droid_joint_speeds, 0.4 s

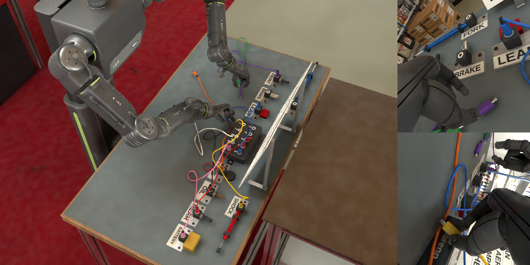R joints 45 4 -103 75 -28 -40 26, 472 151 36, 84 -2 -55, 2 100 0, 1, tips 16 29 104, 13 49 107, 6 37 56, -9 35 49, -18 34 45. L joints 65 66 -115 112 13 -60 113, 423 338 52, 0 0 -100, -89 -46 0, 13, tips 13 -22 105, 13 -57 105, 5 -37 62, -9 -34 55, -17 -33 50. Torso joints 790. Base. Camera 900 -897 1381, -31 55 -78, 89 46 -3

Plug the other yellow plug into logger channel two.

[0.19, 0.02, -0.04, 0.06, 0.71, 0.15, -0.19, 1.00, -0.001, -0.003, 0.002, 0.000, 0.000, 0.000, 0.000, 0.000, 0.000, 0.000, 0.000, 0.000, 0.002, 0.000, 0.003, 0.00, 0.00, 0.00, 0.00, 0.00, 0.00, 0.00, 0.84, 0.000, 0.000, 0.000, 0.000, 0.000, 0.000, 0.000, 0.000, 0.000, 0.000, 0.000, 0.000, 0.000, 0.000, 0.000, 0.000, 0.000, 0.000, 0.000]
